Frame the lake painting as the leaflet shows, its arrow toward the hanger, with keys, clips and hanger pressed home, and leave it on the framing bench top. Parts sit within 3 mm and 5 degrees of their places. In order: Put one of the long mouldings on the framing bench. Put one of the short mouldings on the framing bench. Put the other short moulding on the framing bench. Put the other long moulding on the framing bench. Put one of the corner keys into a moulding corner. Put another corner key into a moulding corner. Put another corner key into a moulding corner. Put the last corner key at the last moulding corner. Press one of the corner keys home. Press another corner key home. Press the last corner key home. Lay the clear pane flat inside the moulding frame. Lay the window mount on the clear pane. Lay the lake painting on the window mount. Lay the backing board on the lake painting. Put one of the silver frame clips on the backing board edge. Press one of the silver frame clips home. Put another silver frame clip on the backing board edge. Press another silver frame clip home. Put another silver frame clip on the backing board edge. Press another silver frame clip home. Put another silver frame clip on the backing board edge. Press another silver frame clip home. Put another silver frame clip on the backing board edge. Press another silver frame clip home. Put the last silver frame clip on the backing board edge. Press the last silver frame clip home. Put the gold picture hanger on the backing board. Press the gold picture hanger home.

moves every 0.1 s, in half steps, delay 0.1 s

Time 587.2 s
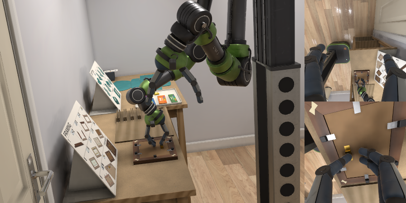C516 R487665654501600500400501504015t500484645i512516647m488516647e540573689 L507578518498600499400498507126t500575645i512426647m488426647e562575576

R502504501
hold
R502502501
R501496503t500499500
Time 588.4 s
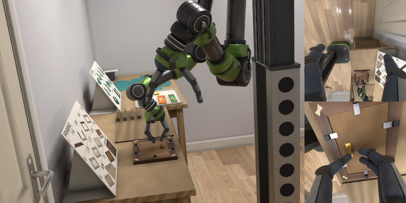C516 R487661654500600500400500504016t500483645i512516647m488516647e542574691 L507578518498600499400498507126t500575645i512426647m488426647e562575576

hold
R504484500500504504500t500493500i500507500m500507500
R510468498501508509500t500484500i500516500m500516500
R517448492502514516500t500477500i500523500m500523500
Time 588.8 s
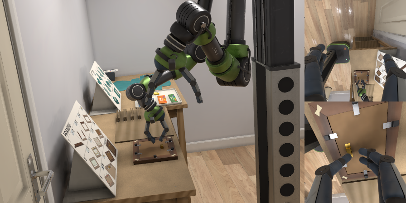C516 R487660654500600500400500505018t500482645i512517647m488517647e543574691 L507578518498600499400498507126t500575645i512426647m488426647e562575576

R523434488502520520500t500474500i500526500m500526500
R528428481502526520500t500473500i500527500m500527500
R533430479502530520500t500475499i500526499m500526499
R536436476503532519500t500484499m500517499
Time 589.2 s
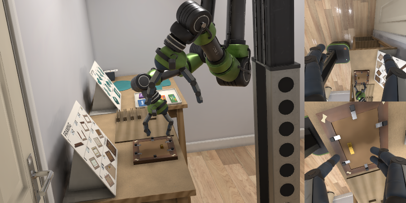C516 R490651652490599502402490514076t500452646i512546648m488546648e552576695 L507578518498600499400498507126t500575645i512426647m488426647e562575576

R539438475503534519500i500509499
R538442477504536517500
R537444479503536514500
R534452482504534511500
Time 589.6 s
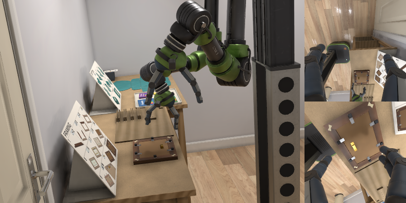C516 R495640648480598507408479532109t500437645i512562647m488562647e561577699 L507578518498600499400498507126t500575645i512426647m488426647e562575576

R531460483503530508500
R523470486502522505500
R517478490500516504500
hold
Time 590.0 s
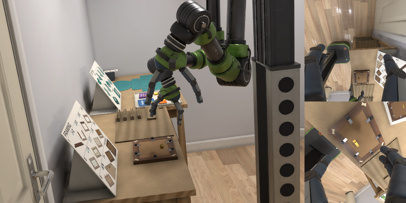C516 R501633644476596513417473548109t500436645i512563647m488562647e565577702 L507578518498600499400498507126t500575645i512426647m488426647e562575576

R506494501
R504498502500502500500
hold
hold
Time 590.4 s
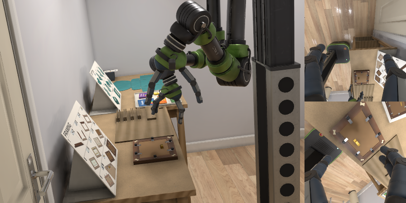C516 R501632644476596514418472551109t500436645i512563647m488562647e565577702 L507578518498600499400498507126t500575645i512426647m488426647e562575576

hold
hold
hold
hold
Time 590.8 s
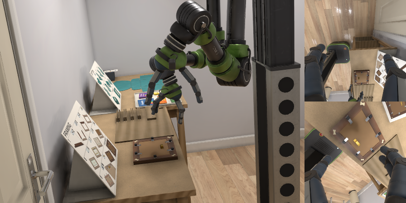C516 R501632644476596514418472551109t500436645i512563647m488562647e565577702 L507578518498600499400498507126t500575645i512426647m488426647e562575576

hold
hold
hold
hold
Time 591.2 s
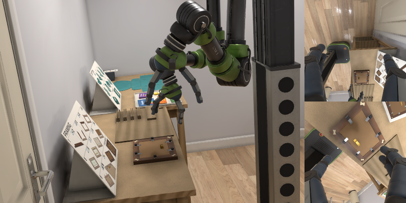C516 R501632644476596514418472551109t500436645i512563647m488562647e565577702 L507578518498600499400498507126t500575645i512426647m488426647e562575576

done
